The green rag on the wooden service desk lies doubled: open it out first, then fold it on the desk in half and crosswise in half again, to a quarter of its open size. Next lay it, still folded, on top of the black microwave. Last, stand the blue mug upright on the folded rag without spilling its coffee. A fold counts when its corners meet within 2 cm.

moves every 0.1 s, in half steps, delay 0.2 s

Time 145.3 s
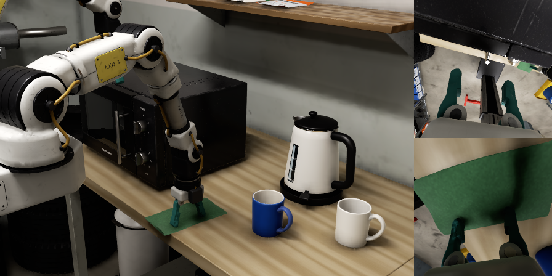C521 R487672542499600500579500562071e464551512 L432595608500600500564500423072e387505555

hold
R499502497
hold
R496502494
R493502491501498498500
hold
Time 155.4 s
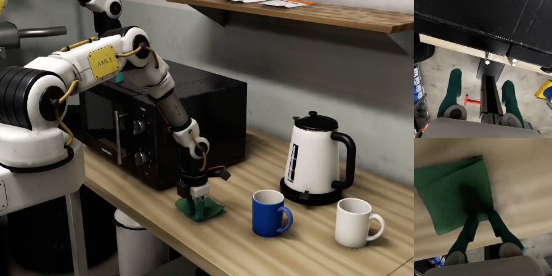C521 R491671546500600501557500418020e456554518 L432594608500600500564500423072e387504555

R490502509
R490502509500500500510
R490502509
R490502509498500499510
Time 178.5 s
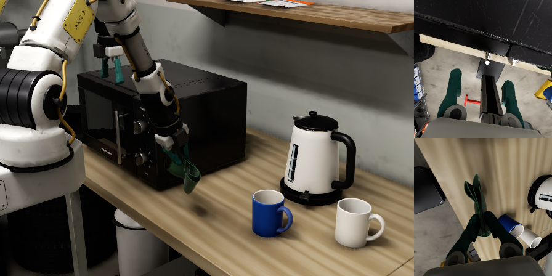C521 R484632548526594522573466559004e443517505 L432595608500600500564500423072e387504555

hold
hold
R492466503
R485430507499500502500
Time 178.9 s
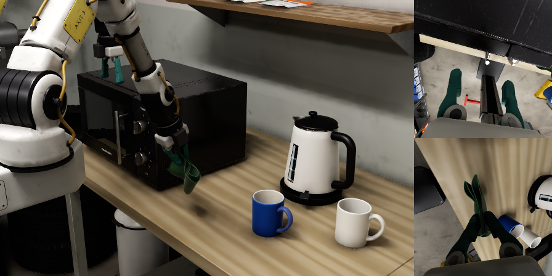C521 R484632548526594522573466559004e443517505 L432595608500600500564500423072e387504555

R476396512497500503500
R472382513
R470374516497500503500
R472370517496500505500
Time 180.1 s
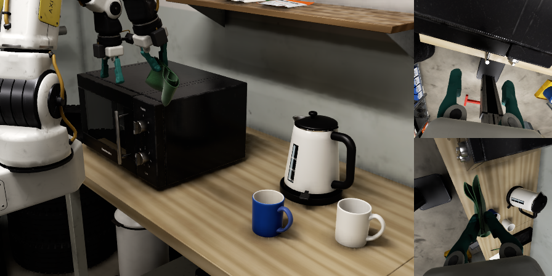C521 R471572565523594524568467565004e430500485 L432594608500600500564500423072e388504555

R498484628527460485500e511536560
R497482627528460483500
R497482625528460483500
R497484625530460484500
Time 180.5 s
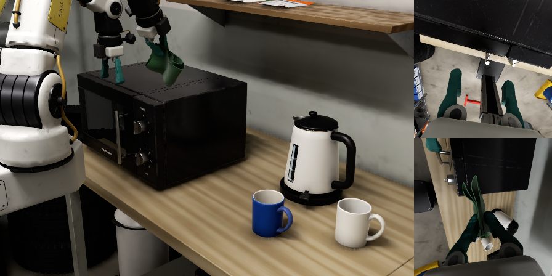C521 R471570591522587544546451574004e433507497 L432595608500600500564500423072e387505555

R499490621532464484500
R502500614534468485500
R504522589535480488500
R507544560533490491500
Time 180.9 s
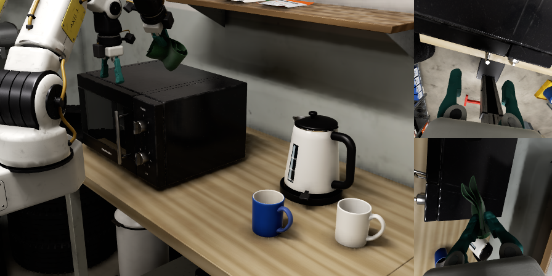C521 R470568616517575564521434572004e439519509 L432595608500600500564500423072e387505555

R504558523
R498564493505500498500
R494562470491500501500
R492558459484500502500
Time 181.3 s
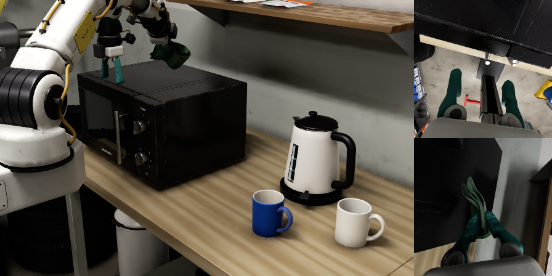C521 R471577627516562576513422561004e442526513 L432595608500600500564500423072e387504555

R493552452481500504500
R491548450481500504500
R491542451484500502500
R490534453486500503500
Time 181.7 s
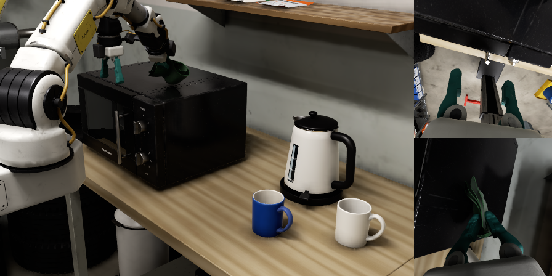C521 R470589619515570570514429569004e442524511 L432595608500600500564500423072e387504555

R490530453489500502500
R491526456490500503500
R492522460491500501500
R494518466493500502510
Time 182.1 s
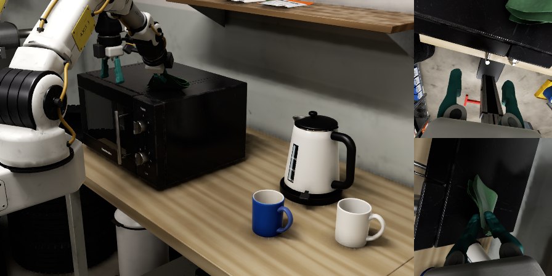C521 R468596610514576564516435574004e442520509 L432595608500600500564500423072e387505555

R496508477496500500507
R498498489497500501519
R499492497
R499490497500500500520
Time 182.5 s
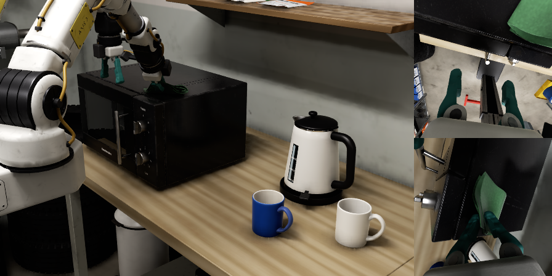C521 R467599605513578561516438577014e441519508 L432595608500600500564500423072e387505555

R499490497
R500488496
R497478486
R495462474
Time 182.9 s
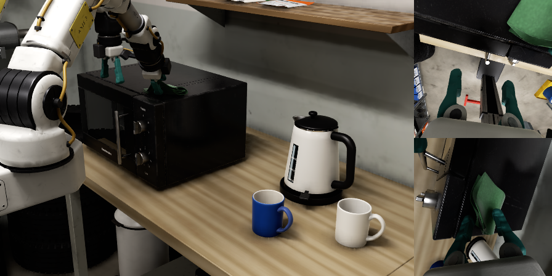C521 R467598605513579560516438577034e441518507 L432595608500600500564500423072e387505555

R493438467
R495420468
R496422477
R499438487
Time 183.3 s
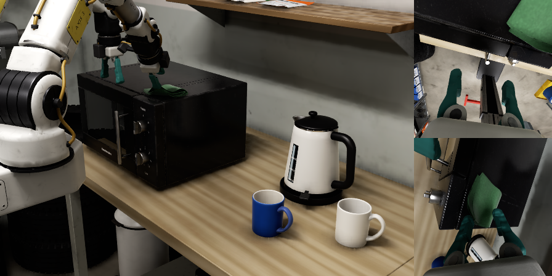C521 R466589601513578561516438577034e439511500 L432595608500600500564500423072e387505555

R500462496
hold
hold
hold
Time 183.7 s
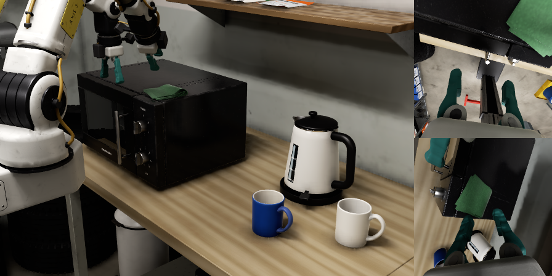C521 R465578599513579560516438577034e438509497 L432595608500600500564500423072e387505555

hold
hold
hold
R500498496
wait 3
R519508473502512507500
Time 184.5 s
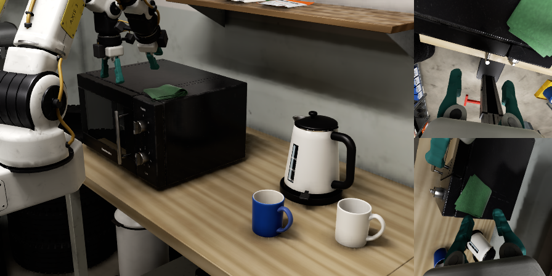C521 R465578599513579560516438577034e438508497 L432595608500600500564500423072e387505555

R540522447503528514500
R561534423506542519500
R573542410506550524500
R578546403505554526500
R578548403505554526500
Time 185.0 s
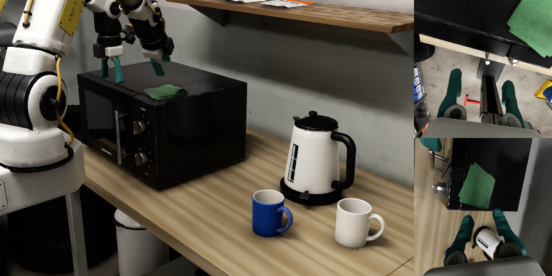C521 R474583589518578559538439570034e440506492 L432595608500600500564500423072e387505555

R579550406506554524500
R580554408506554524500
R580558415506552524500
R579564421506552524500
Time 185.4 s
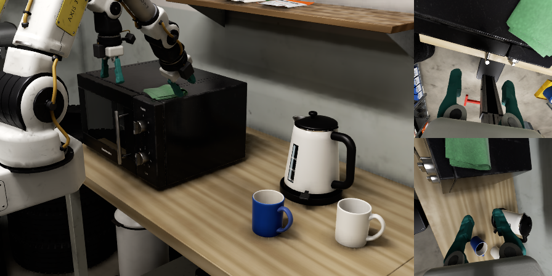C521 R490593570525580555570446546034e445505487 L432595608500600500564500423072e387505555

R582566424506550524500
R582570424506550524500
R582568424507550522500
R580568424507550522500
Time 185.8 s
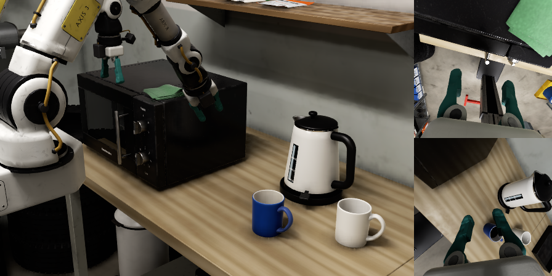C521 R506607554530582548590458515034e457510485 L432595608500600500564500423072e387505555

R580570424505550521500
R574574430505546521500e554552504
R555588446504536517500
R534598466503522510500
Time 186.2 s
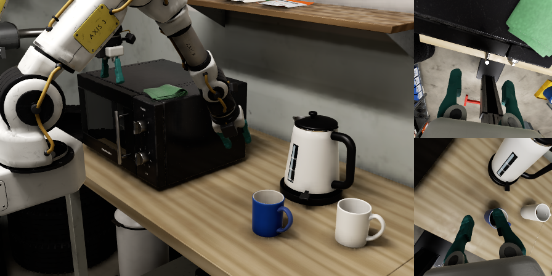C521 R523621540533585541594473482034e469519483 L432594608500600500564500423072e387504555

R515588484501510503500
R504564495
R496534499
hold
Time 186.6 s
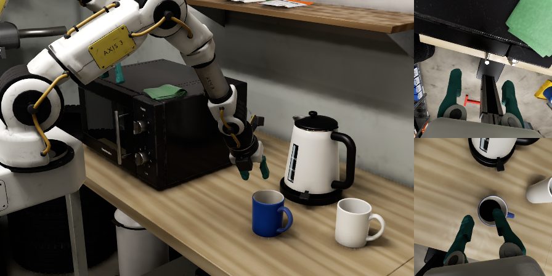C521 R530639534532587538592480468034e479532482 L433595608500600500564500423072e387504555

R496498500500500500500
R497498501
hold
hold
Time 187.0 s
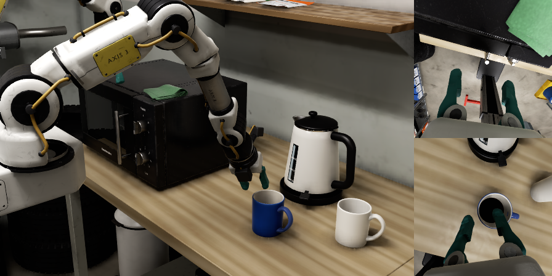C521 R529642534533587538592480467034e479533482 L432594608500600500564500423072e387504555

hold
hold
R497498501
hold
hold
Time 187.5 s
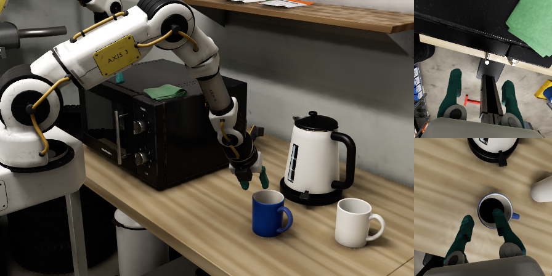C521 R529642534532587538592480468034e479533482 L432594608500600500564500423072e387504555

hold
R496516499
R496532500501500498500
R496542500
R498542499
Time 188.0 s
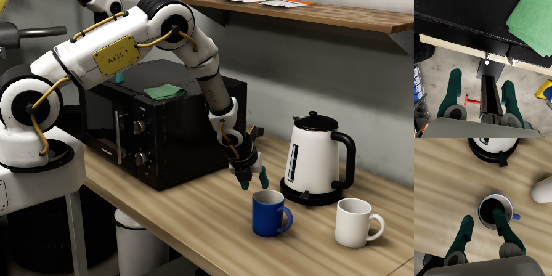C521 R529645534532587537592480468034e481536482 L432594608500600500564500423072e387504555

R499538497
R496530499
R496516499
hold
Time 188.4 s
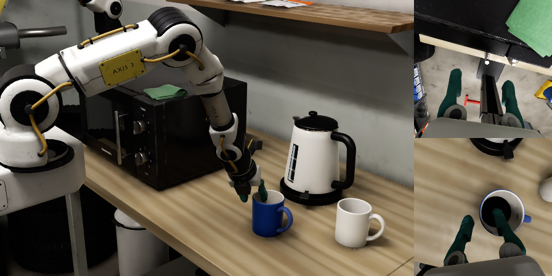C521 R529653534533587538592479468034e484543481 L432594608500600500564500423072e387504555

hold
R498498499500500500466
hold
hold
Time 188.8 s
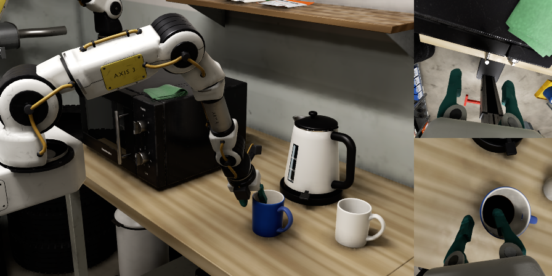C521 R529654534533587538592479468034e484544481 L432594608500600500564500423072e387504555

hold
hold
hold
hold
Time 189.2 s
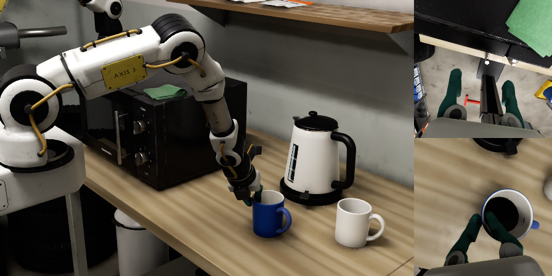C521 R529655535533587538592479468004e484544481 L432594608500600500564500423072e387504555

hold
hold
hold
R498494499
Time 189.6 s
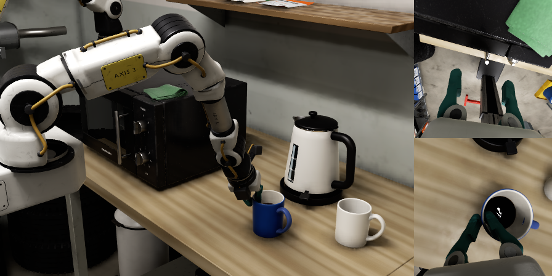C521 R529655535533587538592479468004e484544481 L432594608500600500564500423072e387504555

hold
hold
hold
hold
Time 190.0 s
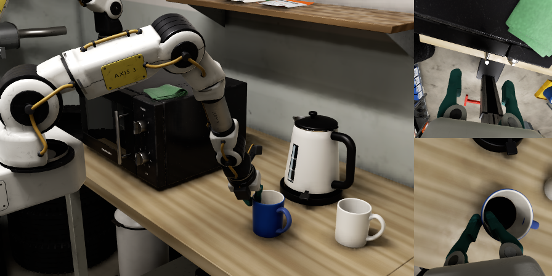C521 R529655535532587538592480467004e484544481 L432594608500600500564500423072e387504555

hold
hold
hold
hold
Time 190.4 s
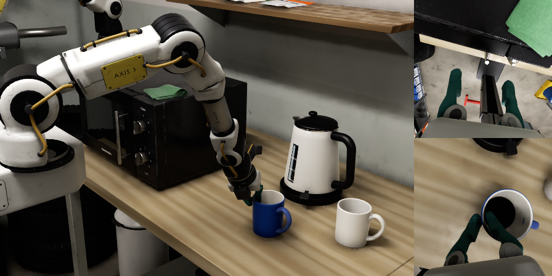C521 R529655535532587538592480467004e484544481 L432594608500600500564500423072e387504555

hold
hold
hold
hold
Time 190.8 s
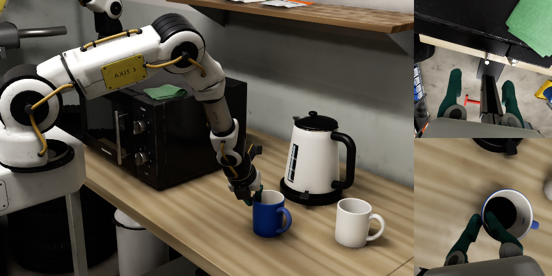C521 R529655535532587538592480467004e484544481 L432594608500600500564500423072e387504555

hold
hold
hold
hold
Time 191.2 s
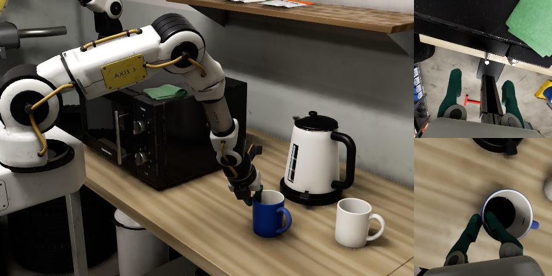C521 R529655535532587538592480468004e484544481 L432594608500600500564500423072e387504555

hold
hold
R497472497
R497444497
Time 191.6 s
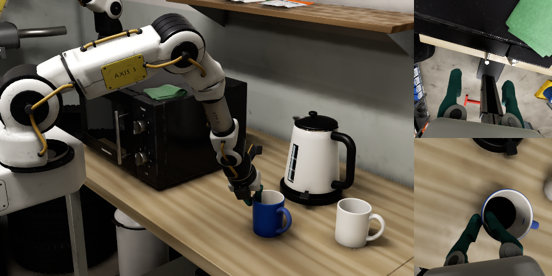C521 R529655535532587538592480468004e484544481 L432594608500600500564500423072e387504555

R496414499
R496396500
R492388503
R488388508499498497500
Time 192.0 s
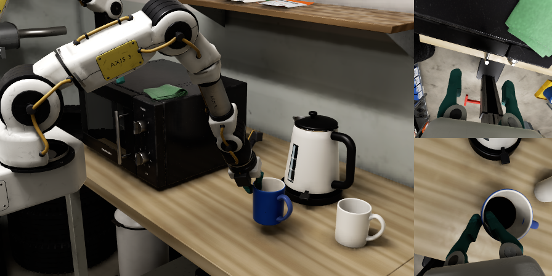C521 R529640534533587538592480467004e478531482 L433594608500600500564500423072e387504555

R479394522499496497500
R470396534501492498500
R460402545501490498500
R454406549501490498500
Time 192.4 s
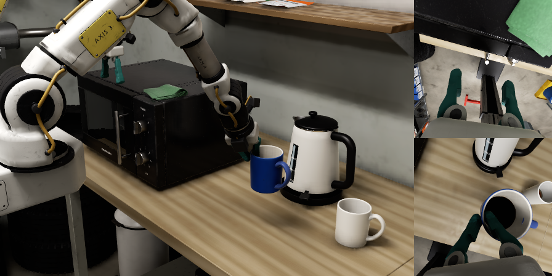C521 R525620538532587538593479470004e465517486 L432595608500600500564500423072e387504555

R452410552501490498500
R452408552501490498500
R453410551500488500500e438474511
R451408550500488500500
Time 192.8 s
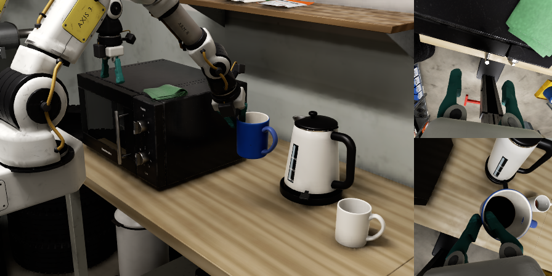C521 R517602548530587540595479476004e452509489 L432595608500600500564500423072e387504555

R451410550501490498500
R453410551501490498500
R450414554501488498500
R446422558501486498500
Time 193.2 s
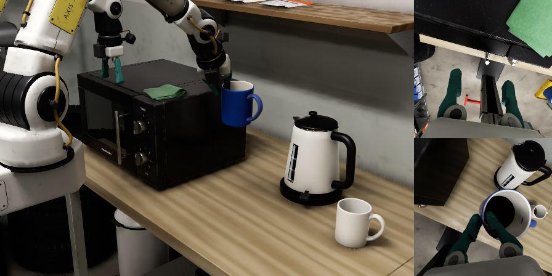C521 R507585558526587542596479483004e441504488 L432595608500600500564500423072e387504555

R438442566501486498500
R431462574501484498500
R427482579501484498500
R426492581501482498500
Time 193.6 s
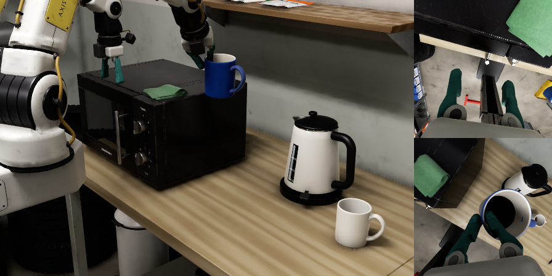C521 R496574572522587544597479492004e437504490 L432595608500600500564500423072e387504555

R425496579503482499500
R423496578503482499500
R425496579501484498500
R425496579501484498500
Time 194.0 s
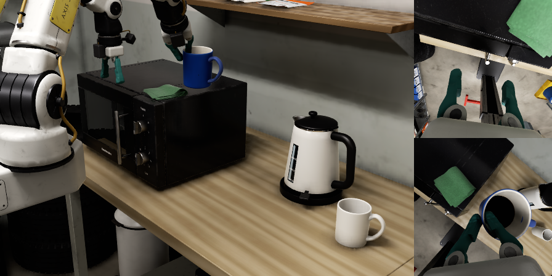C521 R481574588517587547598479504004e435508497 L432595608500600500564500423072e387504555

R427498579503484499500
R432502572503484499500
R444508556501486498500
R462514537501490498500
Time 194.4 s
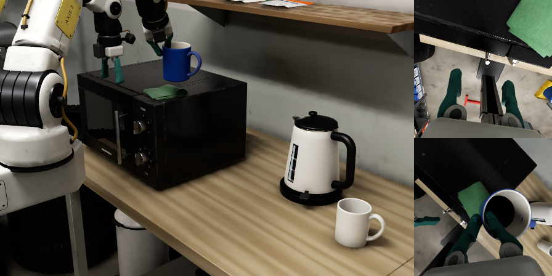C521 R467574605511587548597479515004e433515507 L432595608500600500564500423072e387504555

R481522516
R493524502
R500516496
hold
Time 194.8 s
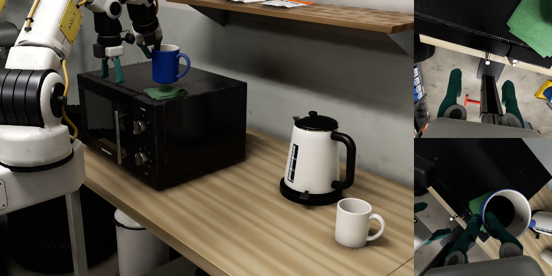C521 R462579610509587548596479519004e433519511 L432595608500600500564500423072e387504555

hold
hold
hold
R500496494
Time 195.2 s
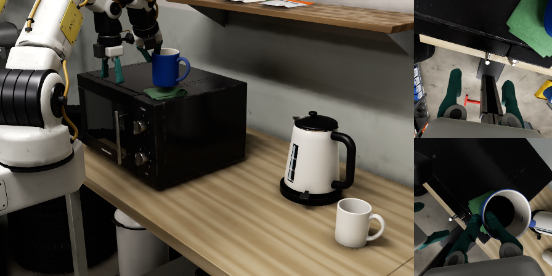C521 R462580610509587548596479519004e433520511 L432595608500600500564500423072e387504555

R501496492
hold
hold
hold
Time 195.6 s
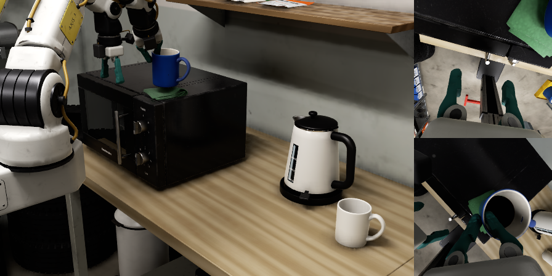C521 R462580610509587548596479519004e433519511 L432595608500600500564500423072e387504555

hold
R500500494503500499500
R500504494
R500504494
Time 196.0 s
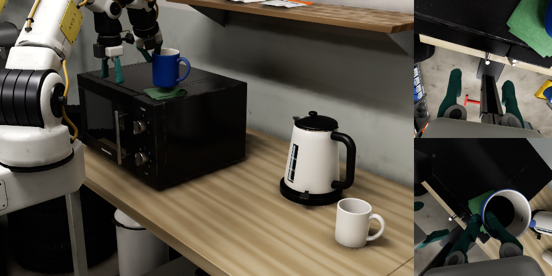C521 R462581610509587549596479519004e433519511 L432595608500600500564500423072e387504555

R500506496501500498500
R500506496
R498506495
R498504495e494504504
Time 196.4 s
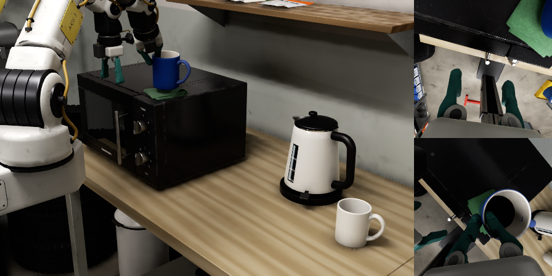C521 R462583610509587549596479519004e433520511 L432595608500600500564500423072e387504555

R500506496e494506504
R500506494
R500506494
R500506494
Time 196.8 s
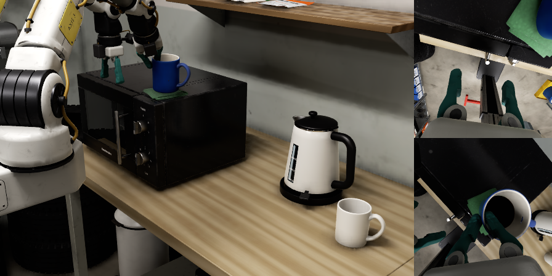C521 R462585610510587549596479519004e432520511 L432595608500600500564500423072e387505555

R500496496
hold
hold
hold
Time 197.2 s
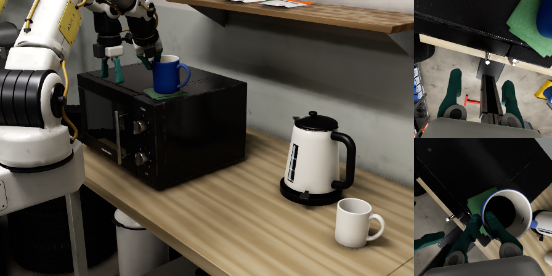C521 R462585610510587549596479519004e432520511 L432595608500600500564500423072e387505555

hold
hold
R500496496
R500502496502500501524
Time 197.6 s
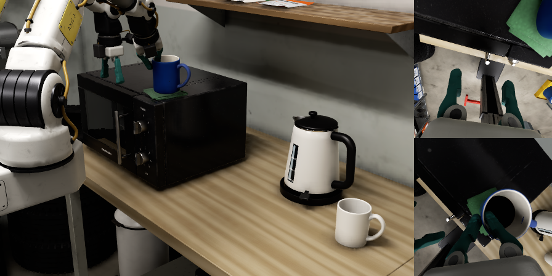C521 R462585610510587549596479519004e432520511 L432595608500600500564500423072e387505555

hold
hold
hold
hold
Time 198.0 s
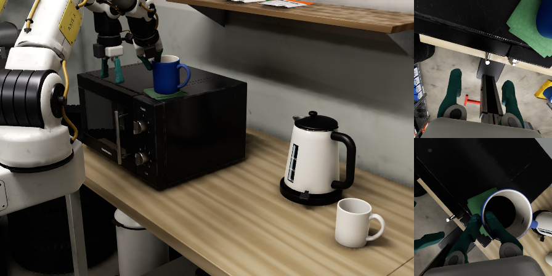C521 R462586610509586550596479519005e432520511 L432595608500600500564500423072e387505555

hold
R499494497
R498478495
R498458489500500500505
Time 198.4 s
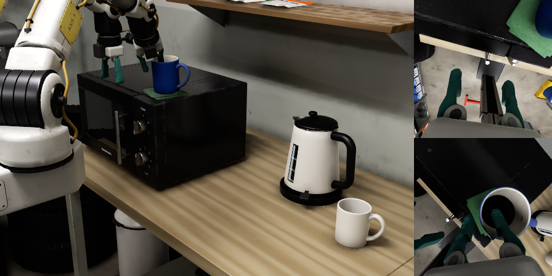C521 R462586610509586550596479519030e432520511 L432595608500600500564500423072e387505555

R495436474
R489424455500500500521
R482436425
R476456399500500500521
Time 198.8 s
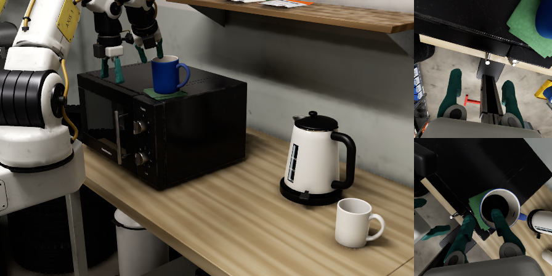C521 R461575606509586550596479519044e431514506 L432595608500600500564500423072e387505555

R472474389
R472480395498500499508
R477484414
R483488438497500501500
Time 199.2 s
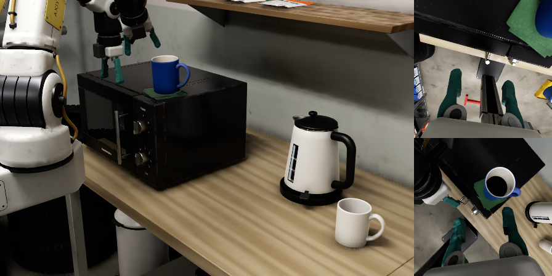C521 R456568586510586551596478518072e427501488 L432594608500600500564500423072e387505555

R492494465
hold
hold
hold
